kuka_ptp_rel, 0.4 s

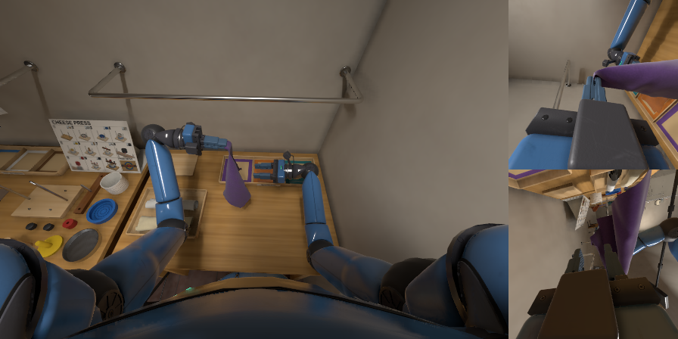R joints 4 13 87 81 -87 100, 548 -28 218, 15 98 -15, -99 15 0, 41. L joints 12 27 104 93 -106 -140, 521 90 417, -5 -99 -14, 1 14 -99, 2. Torso joints 715. Base. Camera 104 -2 832, 59 -2 -81, -3 -100 0

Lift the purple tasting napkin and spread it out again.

R: PTP_REL {A1 -4.70, A2 4.94, A3 -3.40, A4 -3.35, A5 -1.99, A6 1.67}
R: GRIP(40.8)
L: PTP_REL {A1 0.00, A2 -0.02, A3 0.07, A4 0.01, A5 0.00, A6 0.04}
L: GRIP(0.0)
